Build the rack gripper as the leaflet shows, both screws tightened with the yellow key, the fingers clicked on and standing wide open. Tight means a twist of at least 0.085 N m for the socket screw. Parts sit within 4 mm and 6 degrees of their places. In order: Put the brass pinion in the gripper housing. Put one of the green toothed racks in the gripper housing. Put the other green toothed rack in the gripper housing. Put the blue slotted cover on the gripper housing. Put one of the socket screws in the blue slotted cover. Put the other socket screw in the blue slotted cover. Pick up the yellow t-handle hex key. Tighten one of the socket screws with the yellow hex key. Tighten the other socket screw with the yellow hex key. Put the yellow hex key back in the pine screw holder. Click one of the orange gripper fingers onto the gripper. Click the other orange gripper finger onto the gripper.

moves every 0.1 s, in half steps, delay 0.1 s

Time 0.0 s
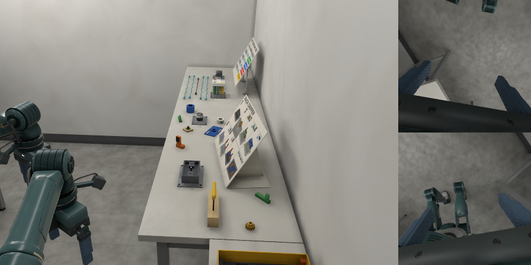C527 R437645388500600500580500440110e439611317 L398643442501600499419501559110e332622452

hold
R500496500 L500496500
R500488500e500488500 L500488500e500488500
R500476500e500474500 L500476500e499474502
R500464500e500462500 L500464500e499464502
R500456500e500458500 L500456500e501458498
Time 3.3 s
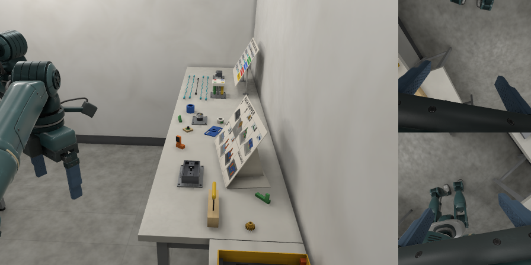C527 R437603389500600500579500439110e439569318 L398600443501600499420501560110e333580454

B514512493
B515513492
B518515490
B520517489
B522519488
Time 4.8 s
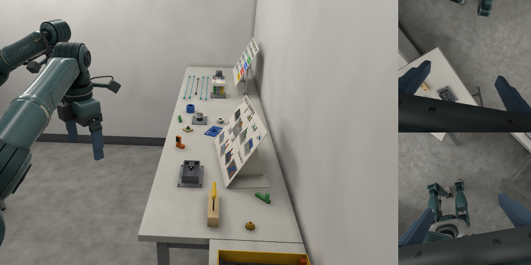C527 R440603427500600500569500428110e432569356 L410600486501600499430501571110e347580507

B541535478
B542535478
B543536477
B544537477
B544537476
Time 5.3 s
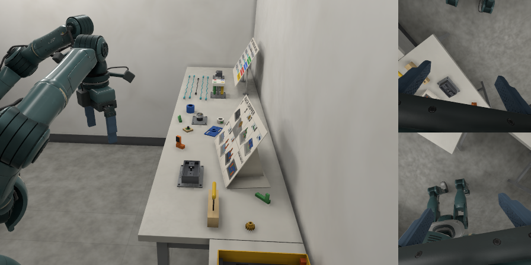C527 R444603448500600500563500422110e430569378 L420600509501600499436501577110e359580536

B545538476
B546539475
B546539475
B546539475
B547539476
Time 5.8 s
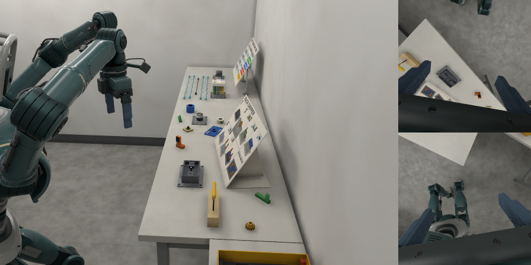C527 R451603470500600500555500417110e430569402 L432600534500600499444501583110e374580565

B547539476
B547539475
B546539475
B546538475
B545538476
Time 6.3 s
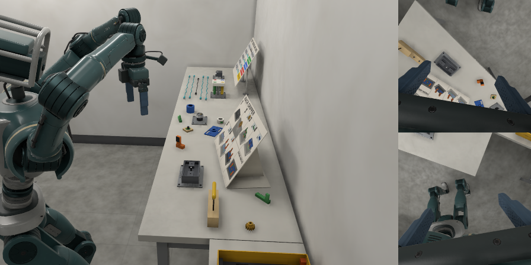C527 R460603492500600500547500412110e433569427 L448600558500600499452501588110e393580595

B545538476
B544537477
B543536477
B542536477
B541535478
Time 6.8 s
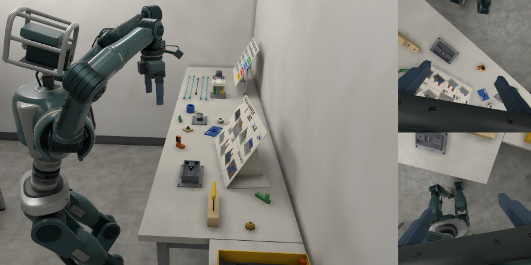C527 R471603513500600500539500408110e438569450 L464600579500600499460501592110e413580621

B540534479
B539532479
B537531480
B536530481
B534529482
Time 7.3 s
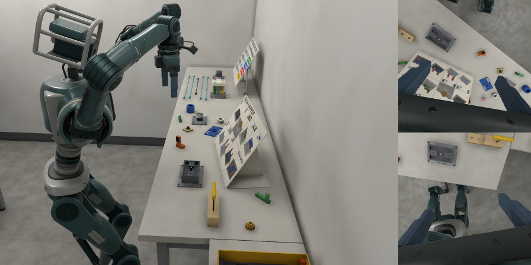C527 R482603530499600500531500405110e444569470 L481600596500600499467501595110e433580642

B533528482
B531527483
B529525485
B526523486
B524521487
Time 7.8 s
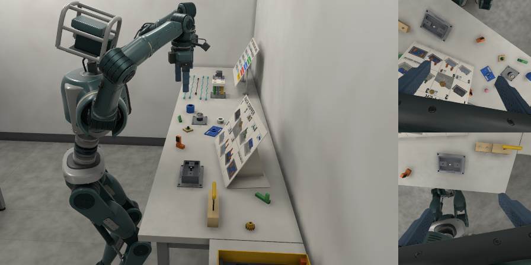C527 R492603543499600500525500403110e450569486 L495600609500600499474501596110e450580658

B523519487
B521518489
B519516490
B516514491
B514512492
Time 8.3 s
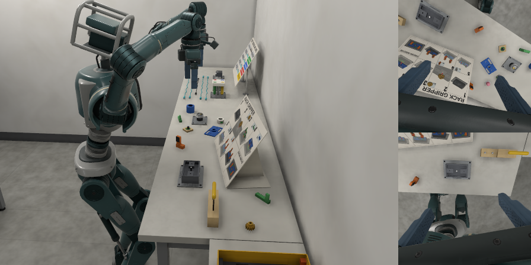C527 R499603552499600500521500402110e455569496 L506600618500600499478501598110e463580669

B512510494
B510508495
B507506496
B504504497
B502502499
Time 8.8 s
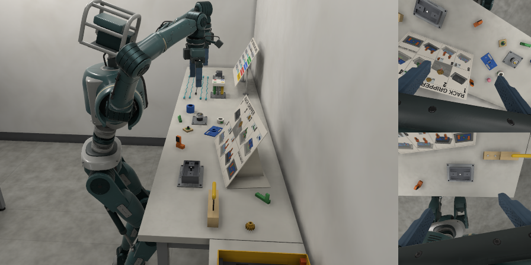C527 R503603556499600500518500402110e457569501 L511600622500600499480501598110e470580674

hold
hold
hold
R500500496500502500500
R501500487498506499500
R503500473498510496500e482500491
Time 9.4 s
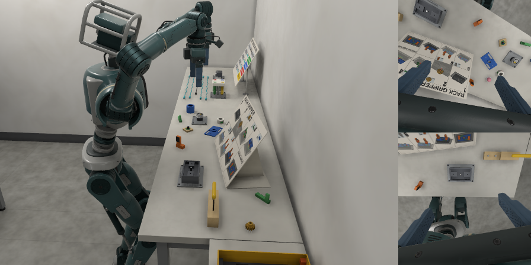C527 R503603556499600500518500402110e457569502 L511600622500600499481501598110e470580674

R502502459496514495500e471500486
R501502446494520494500e465502480
R499504435494526494500e459506474
R496508424495528492500e454512471
R493512417495530492500e448516470
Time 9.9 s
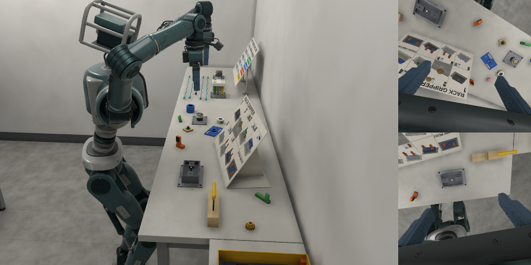C527 R504603544504600496501496400110e450570497 L511600622500600499481501598110e470580674

R487514412496534495500e447520468
R482520408498534496500e445526467
R480528409499534497500e444532465
R476536414499532497500e448536467
R473542419501530498500e450542466
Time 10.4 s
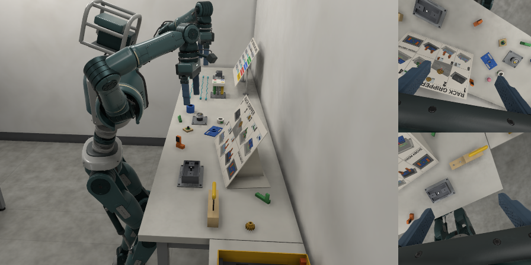C527 R499608520507599493470495405110e435577488 L511600622500600499481501598110e470580674

R472548428503528502500e457546468
R473554438503526502500e463548472
R474556448505522503500e468550475
R476556459505518503500e474550477
R482554469504516505500e482546479
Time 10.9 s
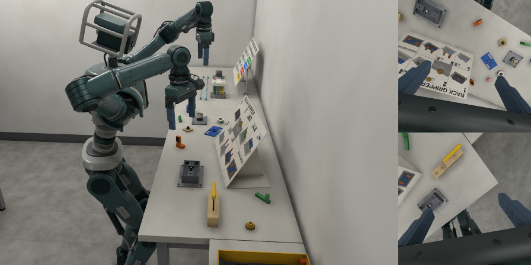C527 R492622502505600495447498415110e423590479 L511600622500600499481501598110e470580674

R485550479504512505500e487542483
R488546485504508505500e491540485
R489540491502506504500e494534487
R492532495502506504500e499528490
R495524497e500522493
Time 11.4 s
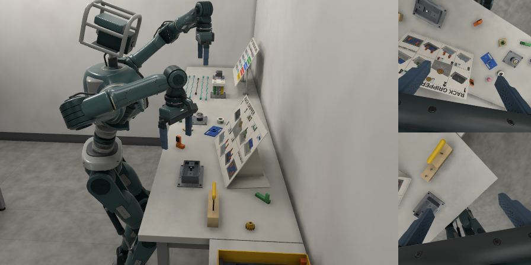C527 R488636496501600499439500421110e420602474 L511600622500600499481501598110e470580674

R498518499502502501500e500514496
Re499508497
R500502500
hold
hold
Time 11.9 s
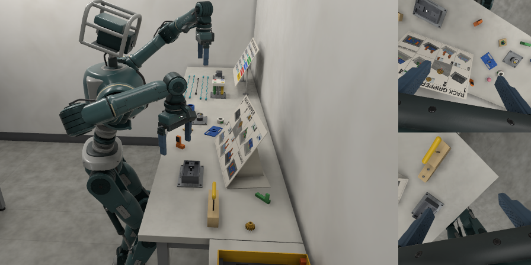C527 R487640496500600500437500422110e420605473 L511600622500600499481501598110e470580674

R509506496500502500460e502488504
R521516492500504500460e508478505
R539526487500506500460e526488500
R556538483500508500460
R572550479500510500460
